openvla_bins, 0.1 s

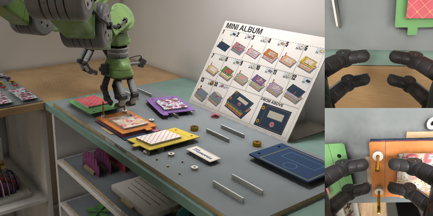R -127 -5 1345, 0 95 33, 57 27 -77, 23, tips 18 -20 131, 18 20 131, -18 19 130, -18 -19 130. L -219 -118 1560, -1 95 32, -82 18 -54, 23, tips 18 20 131, 18 -19 131, -18 -19 131, -18 20 131. Base. Camera 1277, 1 -95 -32

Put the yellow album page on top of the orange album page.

130 119 120 127 131 129 47 128 128 128 128 128 128 128 128 128 128 128 128 134 132 117 128 141 132 47 128 128 128 128 128 128 128 128 128 128 128 128 128 128 128
